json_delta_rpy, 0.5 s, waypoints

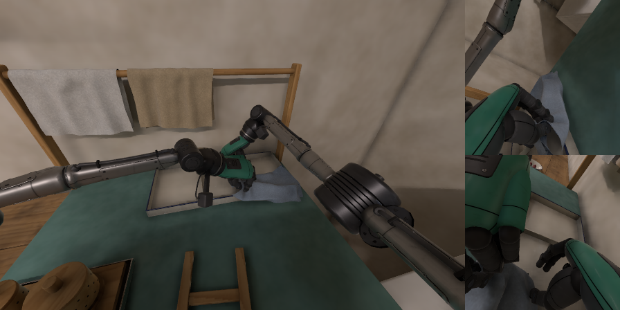R 607 -59 45, -16 -4 -99, 5 100 -5, 35, tips 15 22 124, 24 72 125, 7 72 125, -10 41 67, -21 39 60. L 520 -84 64, 34 -18 -92, -6 98 -21, 0, tips 14 -40 125, 25 -49 125, 6 -53 126, -10 -43 56, -22 -42 51. Base. Head -6 26. Camera 149 -9 424, 83 -9 -55, -10 -100 1

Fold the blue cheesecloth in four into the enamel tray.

{"right": {"position": {"x": -4.1, "y": -0.8, "z": -23.6}, "rotation": {"roll": 1.0, "pitch": 0.9, "yaw": -0.3}, "thumb": {"thumb_x": 0.1, "thumb_y": -0.1, "thumb_z": 0.0}, "index": {"index_x": 0.0, "index_y": -0.1, "index_z": 0.0}, "middle": {"middle_x": 0.0, "middle_y": 0.1, "middle_z": 0.0}, "ring": {"ring_x": 0.0, "ring_y": 0.0, "ring_z": 0.1}, "little": {"little_x": 0.4, "little_y": -0.7, "little_z": -0.5}}, "left": {"position": {"x": -1.4, "y": -1.1, "z": -4.4}, "rotation": {"roll": 0.4, "pitch": -0.5, "yaw": 0.0}, "grip": 0.01, "thumb": {"thumb_x": 3.2, "thumb_y": -18.8, "thumb_z": -7.1}, "index": {"index_x": -3.5, "index_y": 8.3, "index_z": -3.6}, "middle": {"middle_x": -0.7, "middle_y": 7.8, "middle_z": -4.2}, "ring": {"ring_x": -0.1, "ring_y": -0.2, "ring_z": -0.1}, "little": {"little_x": 0.6, "little_y": 0.7, "little_z": 0.6}}, "base": {"forward": 0.2, "left": -0.1, "turn_left": 0.0}}
